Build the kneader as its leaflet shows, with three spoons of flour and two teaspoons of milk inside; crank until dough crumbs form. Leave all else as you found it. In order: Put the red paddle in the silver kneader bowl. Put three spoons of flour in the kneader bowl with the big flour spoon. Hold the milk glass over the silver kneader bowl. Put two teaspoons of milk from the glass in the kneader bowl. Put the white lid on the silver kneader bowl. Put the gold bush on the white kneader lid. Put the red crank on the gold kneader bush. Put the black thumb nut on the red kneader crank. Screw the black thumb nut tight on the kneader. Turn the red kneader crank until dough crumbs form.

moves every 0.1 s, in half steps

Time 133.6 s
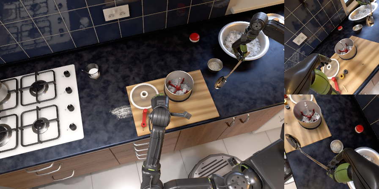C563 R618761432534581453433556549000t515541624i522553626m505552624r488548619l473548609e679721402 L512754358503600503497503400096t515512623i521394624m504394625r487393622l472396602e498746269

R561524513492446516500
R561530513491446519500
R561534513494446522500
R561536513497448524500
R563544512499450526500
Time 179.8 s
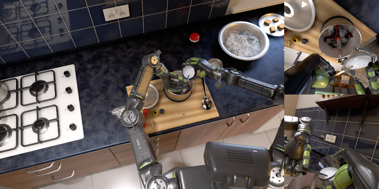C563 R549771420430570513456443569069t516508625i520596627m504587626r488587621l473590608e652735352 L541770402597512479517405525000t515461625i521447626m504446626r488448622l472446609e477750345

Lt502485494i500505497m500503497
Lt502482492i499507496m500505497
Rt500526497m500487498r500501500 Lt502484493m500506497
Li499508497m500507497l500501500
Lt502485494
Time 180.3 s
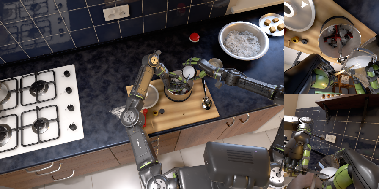C563 R549771420430570513456443569069t516508625i520596627m503587626r488588621l473590608e652735352 L541770402597512479517405525000t515458624i520446625m503445625r488451622l472449609e477750345

Rt500526497i501495501r500499500
hold
hold
hold
hold
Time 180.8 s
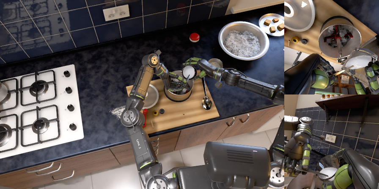C563 R549771420430570513456443569069t515508625i521596627m503587626r488587621l473590608e652735352 L541770402597512479517405525000t515458624i520446625m503445625r488451622l472449609e477750345

hold
hold
hold
hold
hold
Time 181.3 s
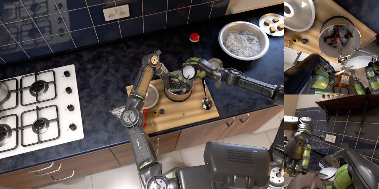C563 R549771420430570513456443569069t515508625i521596627m503587626r488587621l473590608e652735352 L541770402597512479517405525000t515458624i520447625m503445625r488451622l472449609e477750345

hold
hold
hold
hold
hold
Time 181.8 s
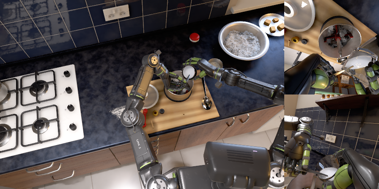C563 R549771420430570513456443569069t515508625i521596627m503587626r488587621l473590608e652735352 L541770402597512479517405525000t515458624i520447625m503445625r488451622l472449609e477750345

hold
Lt501485495m501507497
hold
hold
hold
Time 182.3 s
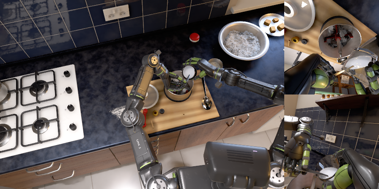C563 R549771420430570513456443569069t515508625i521596627m503587626r488587621l473590608e652735352 L541770402597512479517405525000t514458624i520447625m503445625r488451622l472449609e477750345

hold
hold
hold
hold
hold
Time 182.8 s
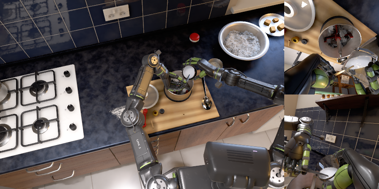C563 R549771420430570513456443569069t515508625i521596627m503587626r488587621l473590608e652735352 L541770402597512479517405525000t514458624i520447625m503445625r488451622l472449609e477750345

hold
hold
Ri499495501m501486498
hold
hold
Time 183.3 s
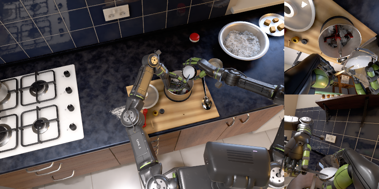C563 R549771420430570513456443569069t515508625i520596627m504587626r488587621l473590608e652735352 L541770402597512479517405525000t514458624i520447625m503445625r488451622l472449609e477750345

hold
hold
hold
hold
hold
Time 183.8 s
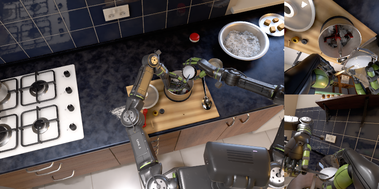C563 R549771420430570513456443569069t515508625i520596627m504587626r488587621l473590608e652735352 L541770402597512479517405525000t514458624i520447625m503445625r488451622l472449609e477750345

hold
R498496497503500500500 L503498493502496499500
R498494497504500499500 L503496490502490499500
R498494497504500499500 L503496488502488499500
R499492496506500501500 L505496489502488499500
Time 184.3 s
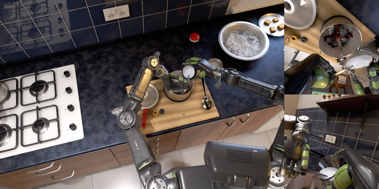C563 R549771420430570514456442568069t515508625i520596627m504587626r488587621l473590608e652736352 L542769401598511485515404525000t514458624i520446625m504446625r488451622l472449609e472752343

R501496494507500500500 L503498490502488499500
R502494496507500500500 L506498491502488499500
R499494496506500501500 L506496491502488499500
R499494496506498501500 L506496491502488499500
R499494496507498500500 L506498491502488499500
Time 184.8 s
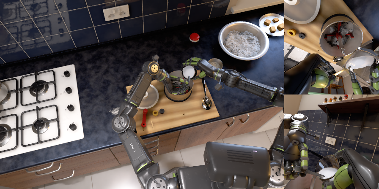C563 R549770420430569518455438564069t515508625i520596627m504587626r488587621l473590608e653740352 L544769400599511497511404525000t515458624i520446625m504446625r488451622l472449609e466754340

L504498492502490499500
R499496496503500500500 L503496493500494500500
hold
hold
hold
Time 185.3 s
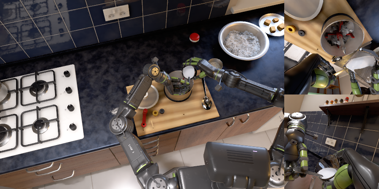C563 R549770420430568520455436562069t515508625i520596627m504587626r488587621l473590608e654741352 L544769400599510502510404525000t515458624i520446625m504446625r488451622l472449609e464755338

hold
hold
hold
hold
hold
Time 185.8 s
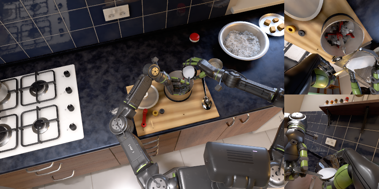C563 R549770420430568520455436562069t515508625i520596627m504587626r488587621l473590608e654741352 L544769400599510502510404525000t515458624i520446625m504446625r488451622l472449609e464755338

hold
hold
hold
hold
hold
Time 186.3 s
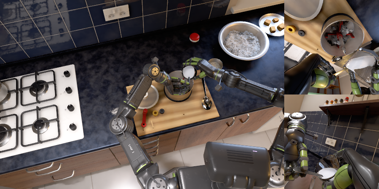C563 R549770420430568520455436562069t515508625i520596627m504587626r488587621l473590608e654741352 L544769400599510502510404525000t515458624i520446625m504446625r488451622l472449609e464755338

hold
hold
hold
Lt500485494m501508496
hold
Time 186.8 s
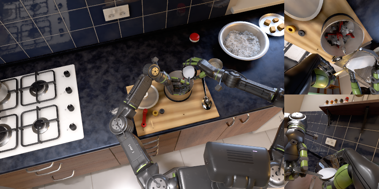C563 R549770420430568520455436562069t515508625i520596627m504587626r488587621l473590608e654741352 L544769400599510502510404525000t514458624i520446625m504446625r488451622l472449609e464755338

hold
hold
hold
hold
hold
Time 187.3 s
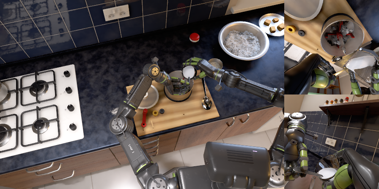C563 R549770420430568520455436562069t515508625i520596627m504587626r488587621l473590608e654741352 L544769400599510502510404525000t514458624i520446625m504446625r488451622l472449609e464755338

hold
hold
hold
Rt499526497i501495501r500501500
hold
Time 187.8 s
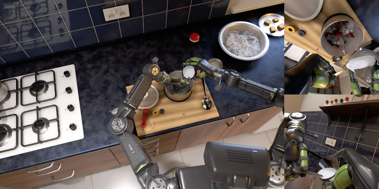C563 R549770420430568520455436562069t515508625i520596627m504587626r488587621l473590608e654741352 L544769400599510502510404525000t514458624i520446625m504446625r488451622l472449609e464755338

hold
Rr500498500
hold
hold
Rt501526497r500501500
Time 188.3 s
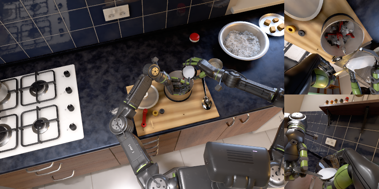C563 R549770420430568520455436562069t514508625i521595627m504587626r488587622l473590608e654741352 L544769400599510502510404525000t514458624i520446625m504446625r488451622l472449609e464755338

hold
hold
Rt502526497r500498500
hold
hold
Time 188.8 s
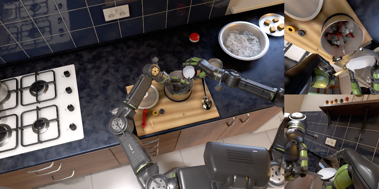C563 R549770420430568520455436562069t515508625i521595627m504587626r487587622l473590608e654741352 L544769400599510502510404525000t514458624i520446625m504446625r488451622l472449609e464755338

Rr500501500
hold
hold
Rr500499500
R500496497502500499500
